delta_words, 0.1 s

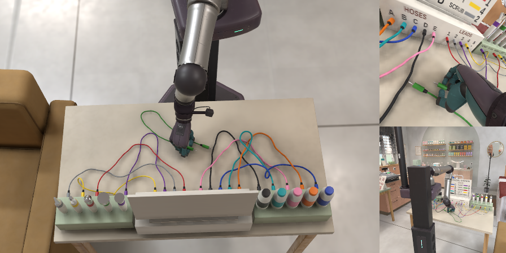R -26 1785 785, 21 98 -8, -38 0 -93, 5, tips 18 32 106, 18 61 108, 6 43 74, -10 40 66, -21 39 59. Base. Camera 2581, -1 90 44, 100 1 0

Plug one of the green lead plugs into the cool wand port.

R right 0 tipaway 0 close 4t500501500i500495500m500500500r500500500l500500500 B500500500
